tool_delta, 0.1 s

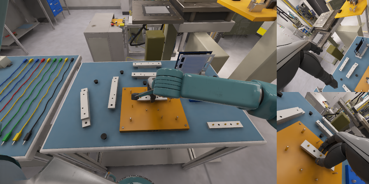R 59 400 310, 0 100 2, -1 -2 100, 22, tips 15 28 124, 24 64 125, 7 65 125. L 17 -79 413, 0 100 0, -31 0 -95, 96, tips 15 12 123, 21 -106 124, 4 -106 125. Base. Head 18 50. Camera 445, 0 77 64, 100 0 0

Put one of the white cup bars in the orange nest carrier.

R501499503500500500485t501507498i499496499m500498500 B500500500
